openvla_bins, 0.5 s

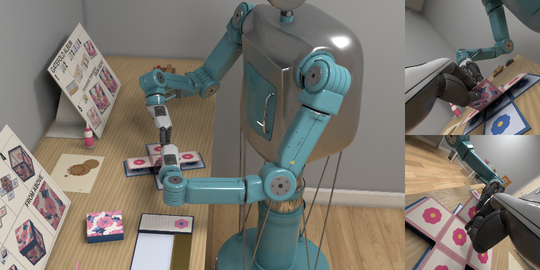R -120 41 1749, 2 93 36, 23 34 -91, 0, tips 21 44 80, 17 48 125, 6 44 75. L -106 78 1671, -18 16 97, 11 98 -14, 0, tips 15 -41 123, 21 -52 125, 4 -52 125. Base. Camera 1040, 3 -84 -54

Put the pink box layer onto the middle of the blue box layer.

128 149 143 128 128 128 0 128 128 128 128 128 128 128 128 128 129 140 134 98 131 122 0 128 128 128 128 128 128 128 128 128 128 128 128
